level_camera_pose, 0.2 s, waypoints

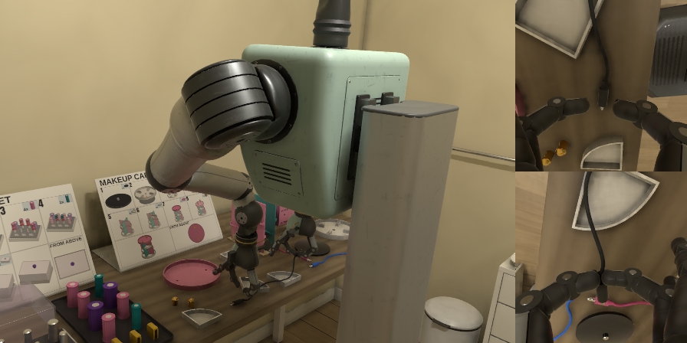R 164 653 1361, -5 100 6, -93 -7 36, 1, tips 0 -10 129, 23 78 145, 0 8 131, -23 78 145. L -7 671 1163, -4 100 5, 61 6 -79, 22, tips 0 21 129, 23 -101 130, 0 -19 131, -23 -101 130. Base. Camera 1492, 2 27 96, 100 -6 0
R541663590495600506407493536001t500500500i500500500m500500500r500500500 L498668541496600505561506421022t500500500i500500500m500500500r500500500 B500500500

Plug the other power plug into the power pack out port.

R541663590495600506407493536000t500509494m500484489 L499673541498600508558507419022i500499499r500499499
